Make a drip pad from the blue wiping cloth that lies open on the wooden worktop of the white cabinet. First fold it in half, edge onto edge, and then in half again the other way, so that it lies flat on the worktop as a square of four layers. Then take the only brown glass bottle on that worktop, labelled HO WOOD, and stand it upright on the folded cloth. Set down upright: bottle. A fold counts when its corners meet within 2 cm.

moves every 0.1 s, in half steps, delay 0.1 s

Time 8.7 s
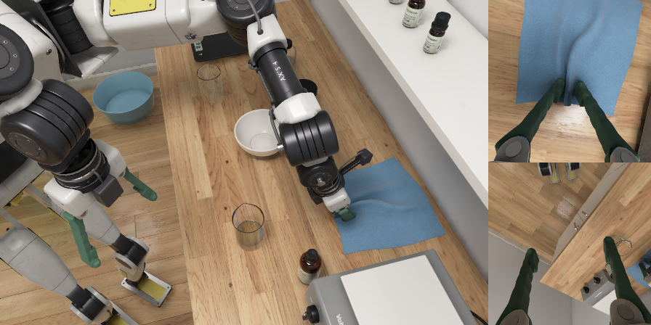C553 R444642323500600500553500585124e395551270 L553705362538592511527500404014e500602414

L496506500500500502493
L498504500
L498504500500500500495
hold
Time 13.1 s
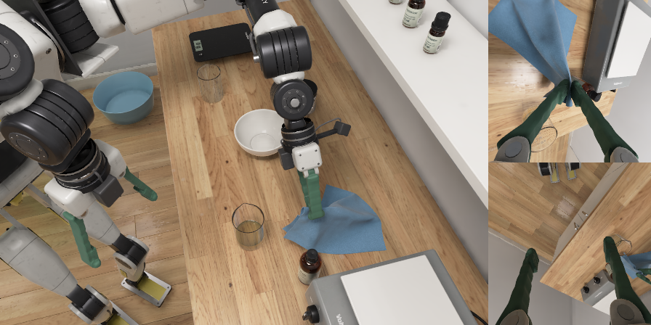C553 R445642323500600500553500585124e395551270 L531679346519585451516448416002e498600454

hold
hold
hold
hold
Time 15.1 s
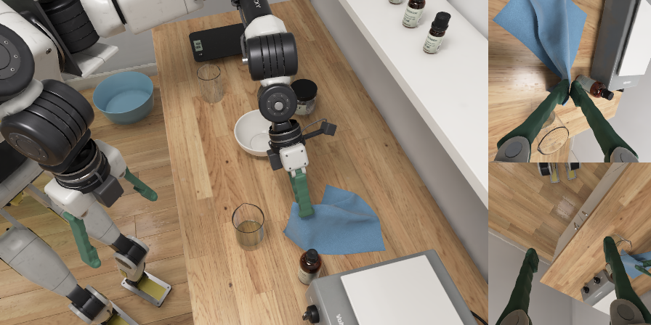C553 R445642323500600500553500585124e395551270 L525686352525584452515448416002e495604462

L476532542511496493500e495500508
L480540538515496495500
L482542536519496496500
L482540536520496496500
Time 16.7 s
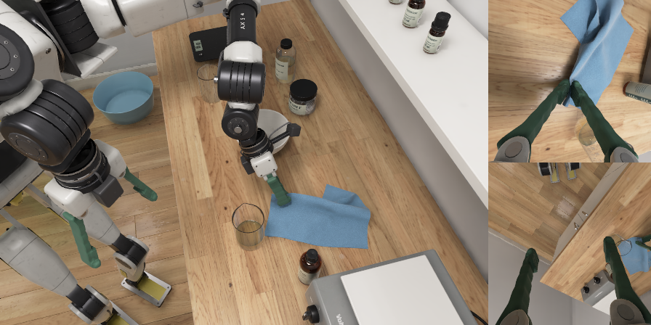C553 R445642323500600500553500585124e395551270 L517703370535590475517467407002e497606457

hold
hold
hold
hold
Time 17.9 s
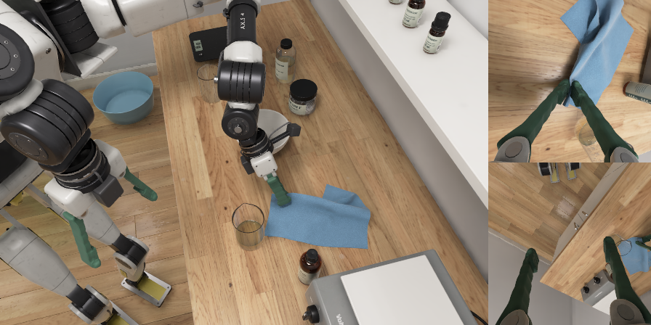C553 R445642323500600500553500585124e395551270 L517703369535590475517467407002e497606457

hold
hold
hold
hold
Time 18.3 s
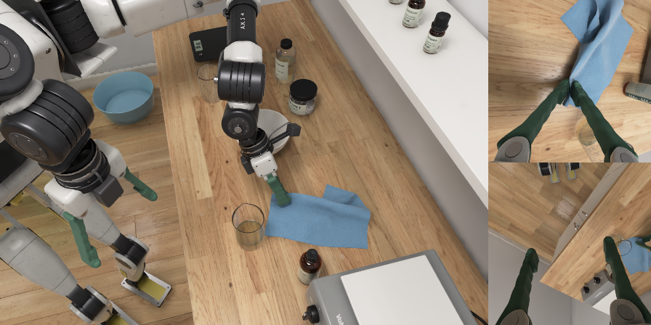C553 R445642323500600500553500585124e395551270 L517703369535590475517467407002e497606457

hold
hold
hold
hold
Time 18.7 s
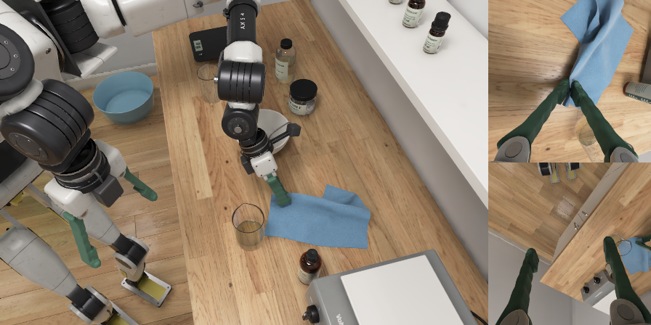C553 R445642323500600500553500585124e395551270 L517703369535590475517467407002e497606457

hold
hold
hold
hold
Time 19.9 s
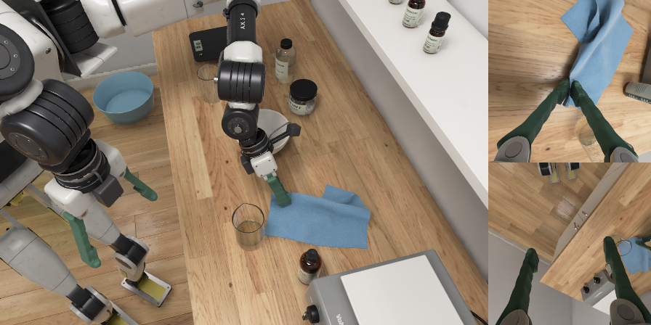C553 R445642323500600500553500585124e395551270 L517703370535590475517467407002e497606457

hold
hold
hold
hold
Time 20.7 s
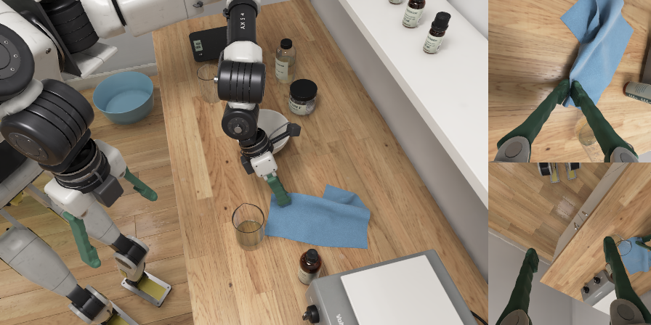C553 R445642323500600500553500585124e395551270 L517703369535590475517467407002e497606457

hold
hold
hold
hold
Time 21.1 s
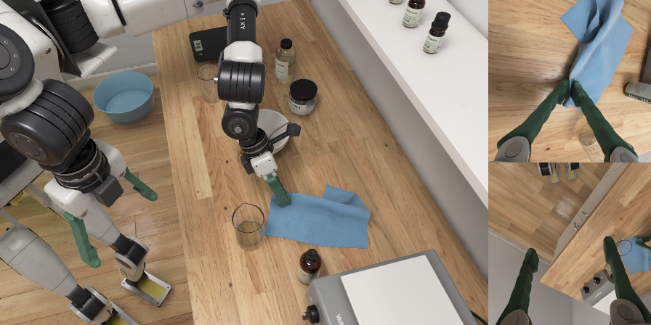C553 R445642323500600500553500585124e395551270 L517703370535590475517467407002e497606457

hold
hold
hold
hold
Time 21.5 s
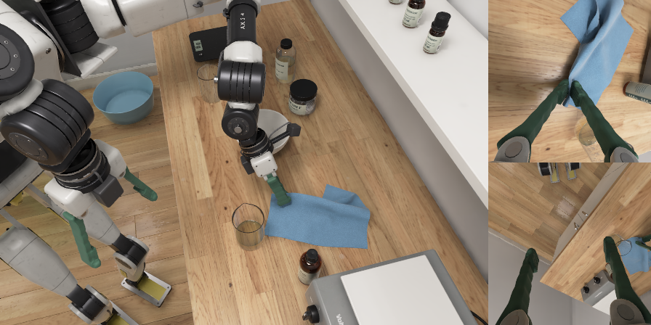C553 R445642323500600500553500585124e395551270 L517703369535590475517467407002e497606457

hold
hold
hold
hold
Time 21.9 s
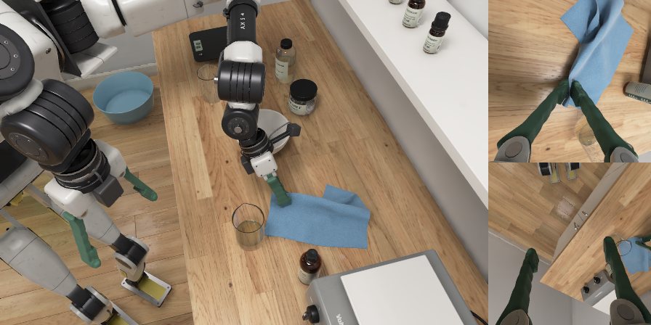C553 R445642323500600500553500585124e395551270 L517703369535590475517467407002e497606457

hold
hold
hold
hold
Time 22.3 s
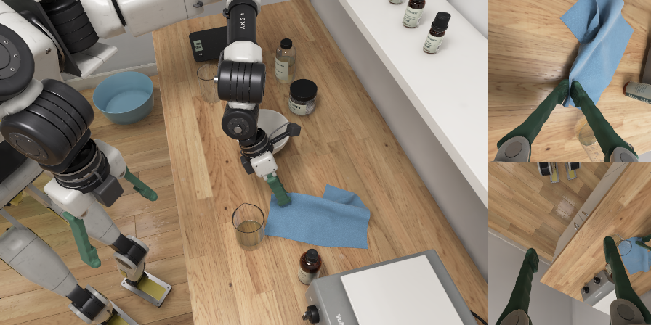C553 R445642323500600500553500585124e395551270 L517703369535590475517467407002e497606457

hold
L500500500500500500514
L500500500500500500513
hold
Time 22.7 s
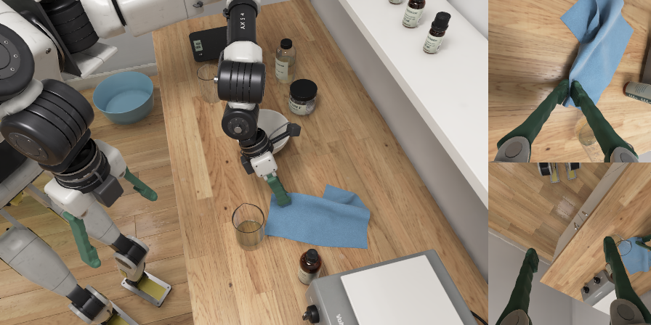C553 R445642323500600500553500585124e395551270 L517703369535590475517467407002e497606457

hold
hold
hold
L500498500500500500510
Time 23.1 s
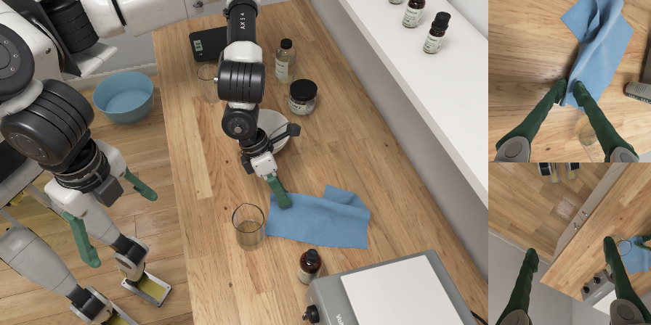C553 R445642323500600500553500585124e395551270 L517703370535590475517468407015e497606457

hold
L500496500
L500486500
L498476502e498478500
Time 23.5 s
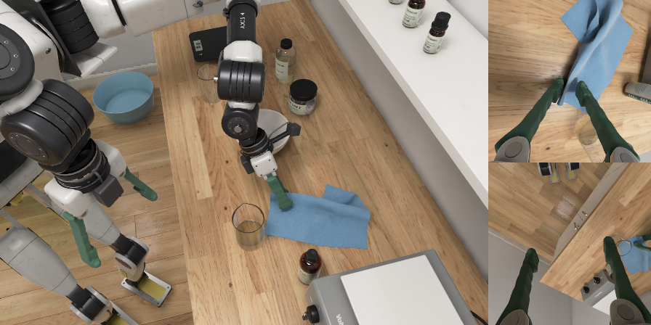C553 R445642323500600500553500585124e395551270 L517703370535590475517467407025e497606457

L496468504e498474504
L498462502502500500540
L508454501504498500540
L520452504508494501540
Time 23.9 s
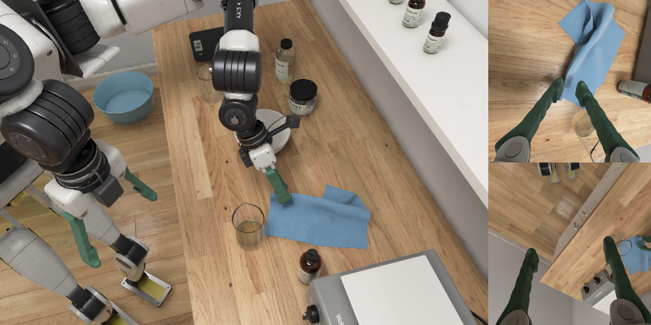C553 R444642323500600500553500585124e395551270 L516694370535590475517468407026e497600457

L542464498512492499540
L561478490516492500540
L574488483516492500528
L580492482516492500500e507468424
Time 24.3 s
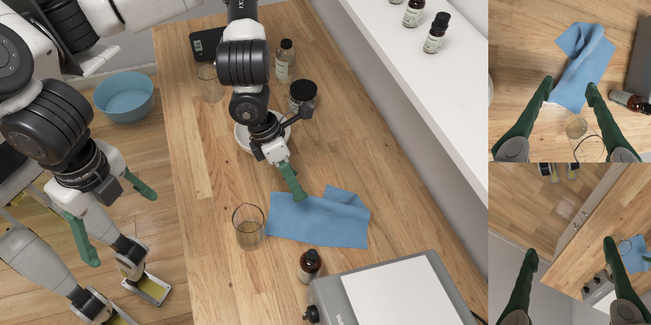C553 R444642323500600500553500585124e395551270 L527687369536592486522477405068e499595447

L582496484518490500500e505462412
L582496486520488498500e504478402
L580502486520488498500e502494402
L576510487518490498500
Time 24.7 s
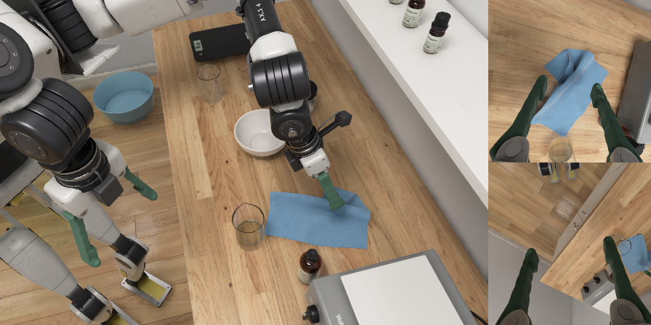C553 R445641323500600500553500585124e395551270 L543686366536593499529488405085e499589432

L561508488514492497500
L543510492512494497500
L522508498
L508504499
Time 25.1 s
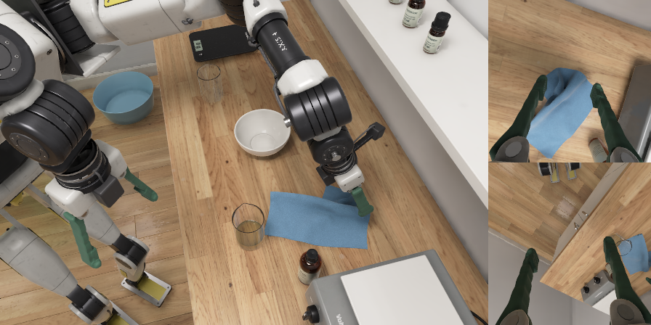C553 R445642323500600500553500585124e395551270 L556688363535593513535500406085e499592414

hold
L500500502
L500502500
L504512498500504500500
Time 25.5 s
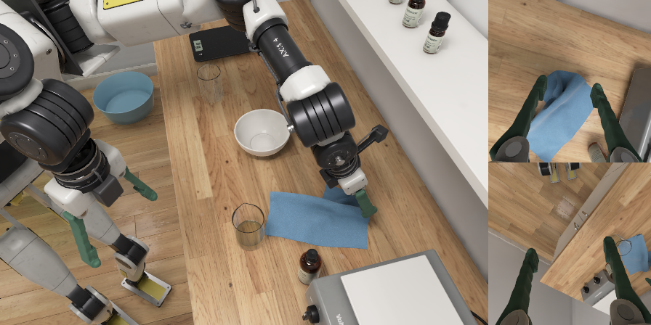C553 R445642323500600500553500585124e395551270 L557689363536592513535500406085e499592413

L506528499500508500500
L506542499500512500500
L504550498500514500500
L502548498500510500500
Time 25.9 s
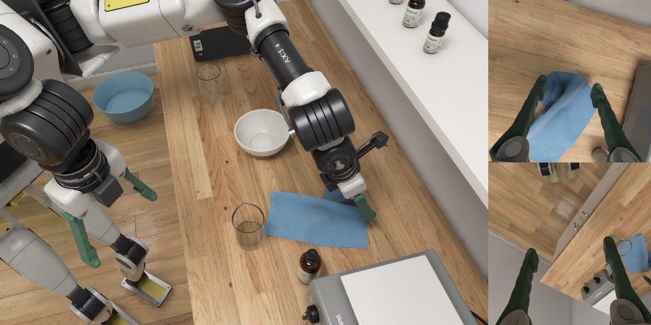C553 R445642323500600500553500585124e395551270 L558696363537592511528500404085e500597414

L502542500
L500532498
L500522500
L500512500
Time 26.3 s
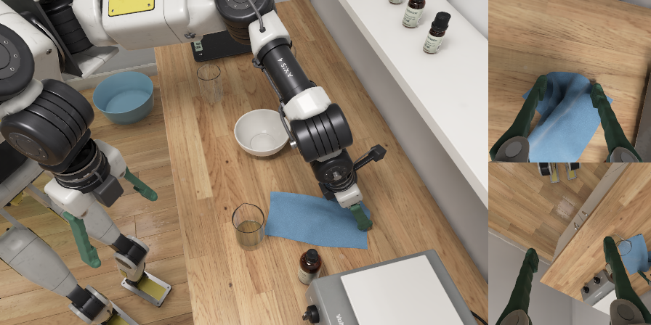C553 R445642323500600500553500585124e395551270 L559704363537592510526500403085e500601413

hold
hold
hold
hold
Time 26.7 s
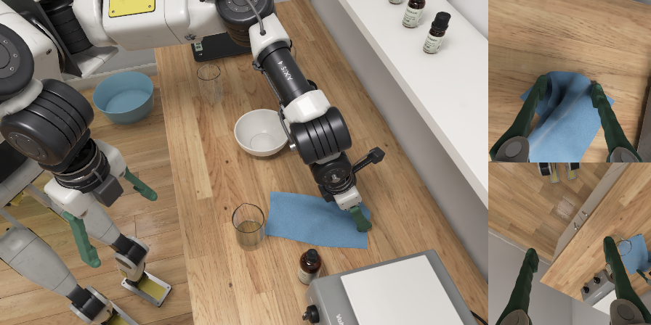C553 R444642323500600500553500585124e395551270 L559705363537592510525500403085e500602413

L500502500
L500504500
L500506500
hold
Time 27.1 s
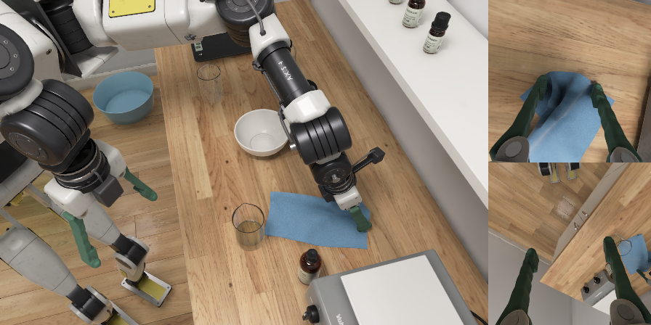C553 R444642323500600500553500585124e395551270 L559705363537592510526500403085e500602413

L500506500500500500490
L498506500500500500490
L496508498500500500490
L496508498500500500490
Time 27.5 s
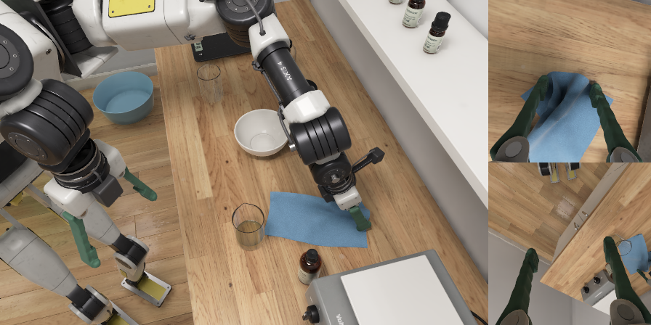C553 R444642323500600500553500585124e395551270 L559705363538592510526500403075e500602413

L496506500500500500490
L496508500500500500490
L498508500500500502490
L496506500500500502490
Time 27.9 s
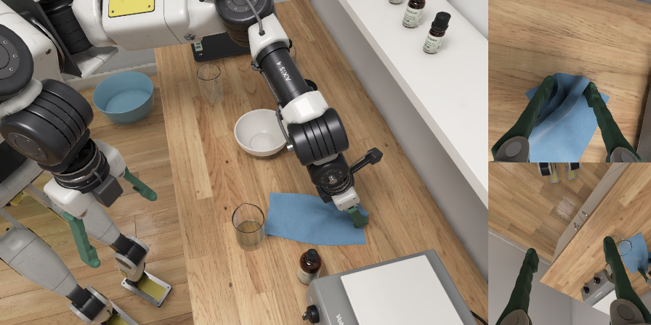C553 R444642323500600500553500585124e395551270 L558705362538592510526500403054e500602413

L496506500500500500490
L496506500500500500490
L496506500500500500490
L498506500500500500490
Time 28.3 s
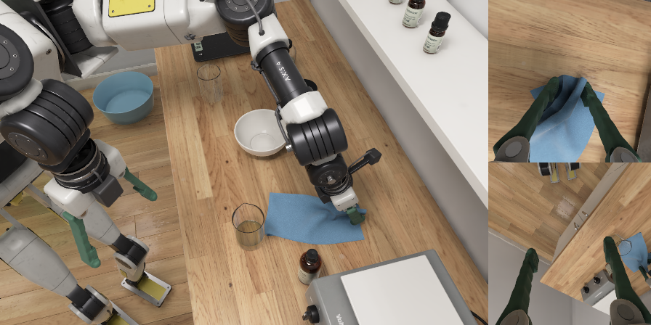C553 R444642323500600500553500585124e395551270 L557705362538592510526500403035e500602413

L498506500500500500490
L498506498500500500490
L500506498500500500490
L500504500500500500491
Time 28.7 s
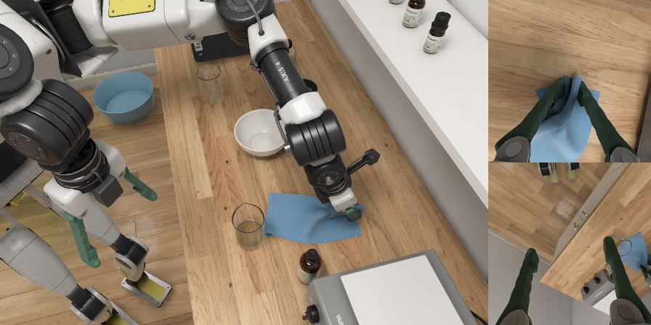C553 R444642323500600500553500585124e395551270 L556705362538592510526500403018e500602413

L500504500500500500493
hold
L500502500500500500495
L500500500
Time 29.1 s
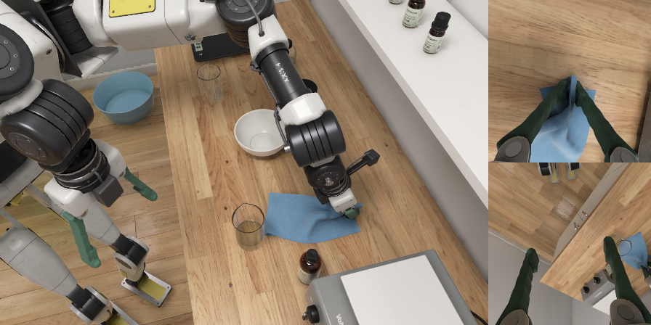C553 R444642323500600500553500585124e395551270 L556706362538592510526500403004e500602413

L500490498495500493500
L499474492486500483500
L499460488478500474500
L499450486475502469500
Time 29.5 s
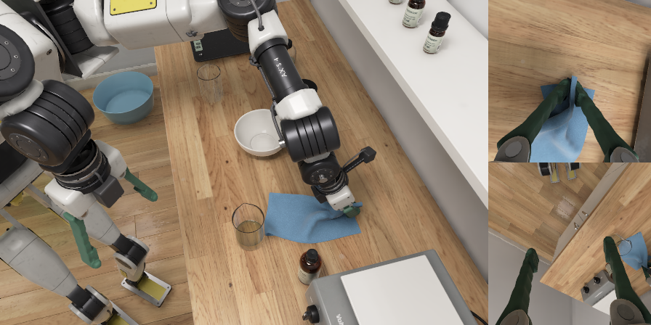C553 R445642323500600500553500585124e395551270 L556702361546589504525491404003e501600421

L498450484475504467500
L494458481477506468500
L490458479475508467500
L488454479473510465500e495498550
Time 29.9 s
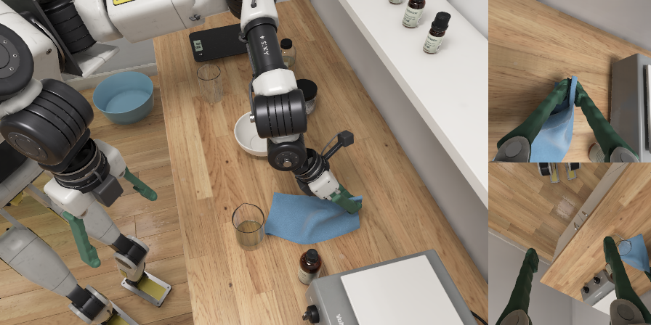C553 R444642323500600500553500585124e395551270 L555693358564576489519471406003e501598431

L484454480473510469500
L480458480474510475500
L485470486481508484500
hold
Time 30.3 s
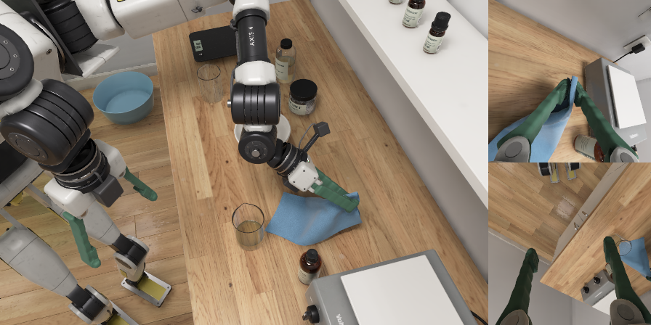C553 R444642323500600500553500585124e395551270 L551682353578555470503450414003e500599443

L500498498
L500500498498502500500
hold
hold
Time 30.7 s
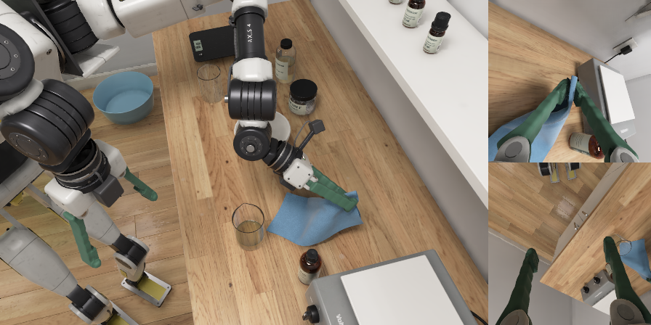C553 R445642323500600500553500585124e395551270 L551681353578553468500448415003e500599445

L500500502
hold
hold
hold
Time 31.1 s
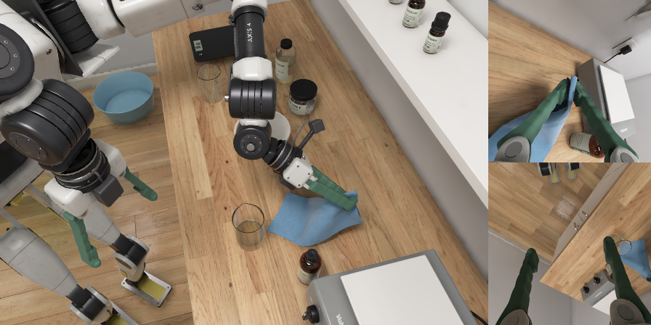C553 R445642323500600500553500585124e395551270 L551681353578553467500447415003e500599445

hold
hold
hold
hold
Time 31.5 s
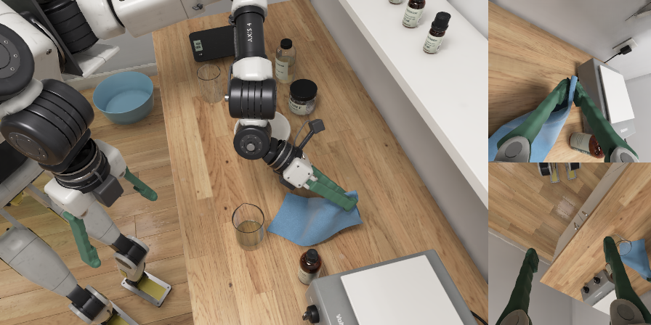C553 R445642323500600500553500585124e395551270 L551681353578553467500447415003e500599445

hold
hold
hold
hold
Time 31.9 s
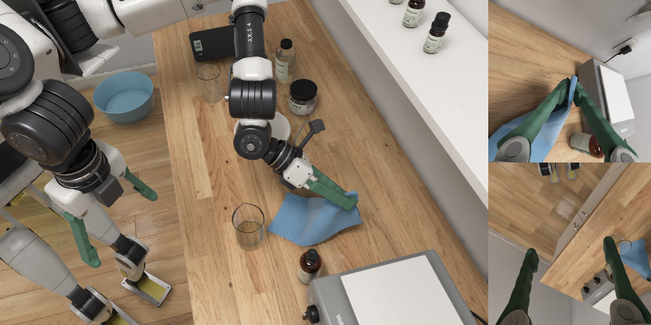C553 R445642323500600500553500585124e395551270 L551681353578553468500447415003e500599445

hold
hold
hold
hold
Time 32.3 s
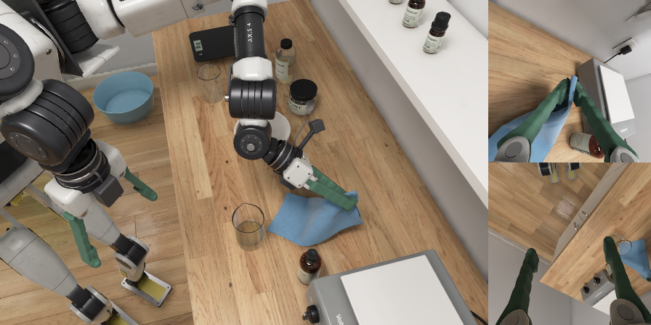C553 R445642323500600500553500585124e395551270 L551681353578553468500447415003e500599445

hold
hold
hold
hold
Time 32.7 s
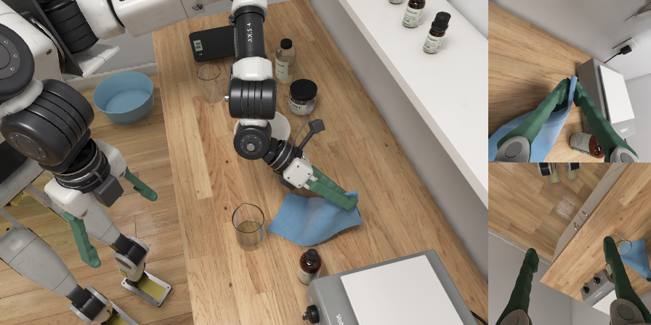C553 R445642323500600500553500585124e395551270 L551681353578553467500447415003e500599445

hold
hold
hold
hold
